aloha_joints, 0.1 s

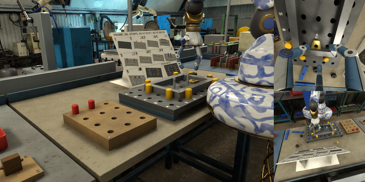R joints 38 20 -32 126 17 38 -14, 203 -326 118, 0 0 -100, 37 -93 0, 73, tips 0 -38 147, 32 19 147, -50 29 147. Torso joints 594. Base. Camera 432 638 298, 2 -96 -29, -100 -1 -2
[0.658, 0.341, -0.566, 2.206, 0.301, 0.663, -0.244, 0.51, 0.000, -0.038, 0.147, 0.032, 0.019, 0.147, -0.050, 0.029, 0.147, 0.594, 0.000, 0.000, 0.000]

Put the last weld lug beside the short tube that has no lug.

[0.624, 0.357, -0.514, 2.164, 0.276, 0.687, -0.300, 0.51, 0.000, -0.038, 0.146, 0.032, 0.019, 0.147, -0.050, 0.029, 0.147, 0.594, 0.000, 0.000, 0.000]
